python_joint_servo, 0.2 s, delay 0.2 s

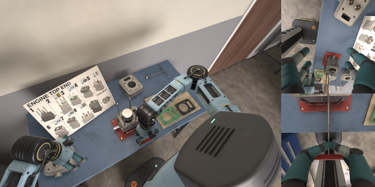R joints 81 28 -93 126 -93 86 14, 277 -30 156, -14 2 -99, -12 -99 -1, 0, tips 19 0 126, 19 8 128, -19 44 131, -19 -41 131. L joints 92 85 -78 128 -74 92 53, 363 274 282, 3 -20 -98, 99 14 0, 82, tips 19 49 131, 19 -49 131, -19 -49 131, -19 49 131. Torso joints 729. Base. Camera 135 154 923, 41 -35 -84, -58 -81 6
right.servo_j([1.416, 0.496, -1.631, 2.199, -1.622, 1.499, 0.248])
right.gripper.move(0.000)
right.move_thumb(0.019, 0.000, 0.126)
right.move_index(0.019, 0.008, 0.128)
right.move_middle(-0.019, 0.044, 0.131)
right.move_ring(-0.019, -0.041, 0.131)
left.servo_j([1.603, 1.477, -1.358, 2.242, -1.291, 1.598, 0.929])
left.gripper.move(0.082)
left.move_thumb(0.019, 0.049, 0.131)
left.move_index(0.019, -0.049, 0.131)
left.move_middle(-0.019, -0.049, 0.131)
left.move_ring(-0.019, 0.049, 0.131)
torso.move(0.729)
base.move(0.000, 0.000, 0.000)

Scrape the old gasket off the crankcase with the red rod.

right.servo_j([1.407, 0.408, -1.627, 2.118, -1.609, 1.501, 0.258])
right.move_thumb(0.019, 0.028, 0.102)
right.move_index(0.019, -0.035, 0.084)
right.move_middle(-0.019, -0.024, 0.094)
right.move_ring(-0.019, 0.024, 0.093)
left.servo_j([1.603, 1.477, -1.358, 2.240, -1.291, 1.598, 0.928])
left.gripper.move(0.083)
left.move_thumb(0.019, 0.050, 0.131)
